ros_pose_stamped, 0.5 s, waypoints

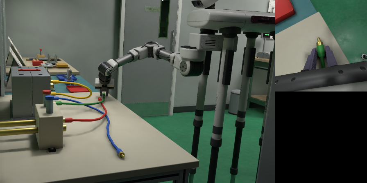R 701 -256 866, 2 -61 -79, -100 -2 0, 24. Base. Camera 698 1577 1281, -11 -97 -21, -99 10 6
pose: {position: {x: 0.7010, y: -0.2556, z: 0.8656}, orientation: {x: 0.677, y: -0.661, z: 0.232, w: 0.227}}
gripper: {position: 0.0241}
base: {forward: 0.0000, left: 0.0000, turn_left: 0.000}

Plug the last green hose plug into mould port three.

pose: {position: {x: 0.7072, y: -0.2503, z: 0.8806}, orientation: {x: 0.688, y: -0.649, z: 0.236, w: 0.223}}
gripper: {position: 0.0000}
base: {forward: -0.0001, left: 0.0000, turn_left: 0.000}
